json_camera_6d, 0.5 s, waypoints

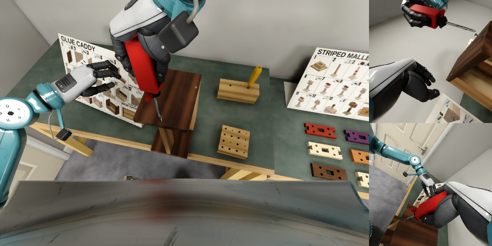R -68 -92 296, 0 47 88, -89 -39 21, 35, tips 11 23 124, 22 72 125, 7 74 125. L -207 -124 466, 42 -25 87, -62 62 48, 21, tips 15 -29 124, 21 -64 126, 4 -65 125. Base. Head 0 62. Camera 1478, 0 -47 -88
{"right": {"position": [-0.068, -0.092, 0.296], "rotation": [-0.447, 0.788, -0.424, -0.895, -0.392, 0.214], "gripper": 0.035, "thumb": [0.011, 0.023, 0.124], "index": [0.022, 0.072, 0.125], "middle": [0.007, 0.074, 0.125]}, "left": {"position": [-0.207, -0.124, 0.466], "rotation": [0.662, 0.742, -0.104, -0.619, 0.620, 0.481], "gripper": 0.021, "thumb": [0.015, -0.029, 0.124], "index": [0.021, -0.064, 0.126], "middle": [0.004, -0.065, 0.125]}, "base": [0.000, 0.000, 0.000], "head": [0.000, 1.084]}

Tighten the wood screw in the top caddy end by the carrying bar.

{"right": {"position": [-0.069, -0.095, 0.297], "rotation": [-0.447, 0.789, -0.423, -0.895, -0.392, 0.214], "gripper": 0.020, "thumb": [0.021, 0.068, 0.103], "index": [0.019, 0.041, 0.114], "middle": [0.006, 0.056, 0.119]}, "left": {"position": [-0.207, -0.124, 0.466], "rotation": [0.662, 0.742, -0.104, -0.619, 0.620, 0.481], "gripper": 0.021, "thumb": [0.015, -0.028, 0.125], "index": [0.021, -0.064, 0.126], "middle": [0.004, -0.065, 0.125]}, "base": [0.000, 0.000, 0.000], "head": [0.001, 1.083]}
